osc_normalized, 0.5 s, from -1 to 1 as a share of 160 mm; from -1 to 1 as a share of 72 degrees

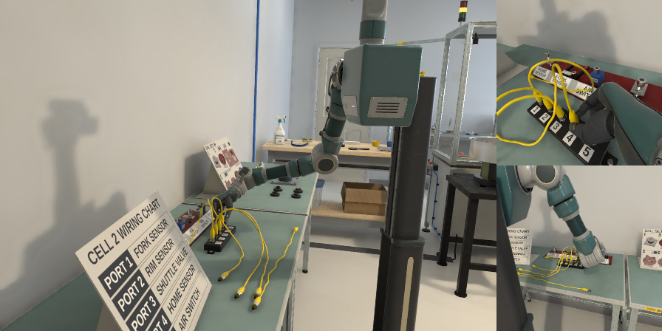R 482 -225 59, -5 70 -71, 100 9 2, 1, tips 16 36 124, 16 58 126, 7 45 62, -10 43 56, -22 42 51. Base. Camera 459 1193 535, -5 -98 -18, -100 4 3

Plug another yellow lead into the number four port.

[-0.014, -0.002, -0.073, 0.000, 0.000, 0.000, 0.99, 0.000, 0.000, 0.000, 0.000, 0.000, 0.000, 0.000, 0.000, 0.000, 0.000, 0.000, 0.000, 0.000, 0.000, 0.000, 0.000, 0.000, 0.000]
